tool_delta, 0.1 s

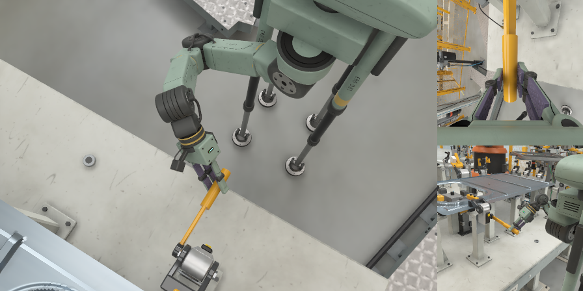R -1 964 199, 38 71 -59, -70 64 32, 25. Camera 1850, 0 95 30, 100 0 0

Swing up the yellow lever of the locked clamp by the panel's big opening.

R512475472501504518494
